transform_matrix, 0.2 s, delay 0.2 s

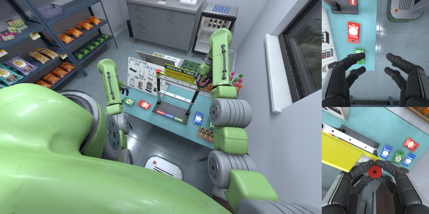R 618 -13 415, 0 0 -100, 46 -89 0, 0, tips 19 -9 146, 18 7 147, -18 7 146, -18 -8 147. L 405 463 288, 0 0 -100, -100 0 0, 45, tips 18 31 146, 18 -30 146, -18 -30 146, -18 30 146. Base. Camera 97 28 908, 47 21 -86, 40 -92 0
right matrix: 0.890 0.456 -0.004 0.618 0.456 -0.890 0.000 -0.013 -0.004 -0.002 -1.000 0.415; gripper: 0.000; thumb: 0.019 -0.009 0.146; index: 0.018 0.007 0.147; middle: -0.018 0.007 0.146; ring: -0.018 -0.008 0.147
left matrix: 0.003 -1.000 0.001 0.405 -1.000 -0.003 0.000 0.463 0.000 -0.001 -1.000 0.288; gripper: 0.045; thumb: 0.018 0.031 0.146; index: 0.018 -0.030 0.146; middle: -0.018 -0.030 0.146; ring: -0.018 0.030 0.146
base: 0.000 0.000 0.000

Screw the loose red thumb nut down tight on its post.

right matrix: 0.890 0.456 -0.003 0.618 0.456 -0.890 0.000 -0.012 -0.003 -0.001 -1.000 0.415; gripper: 0.023; thumb: 0.019 -0.020 0.147; index: 0.018 0.021 0.147; middle: -0.018 0.021 0.146; ring: -0.018 -0.021 0.147
left ring: -0.018 0.029 0.146
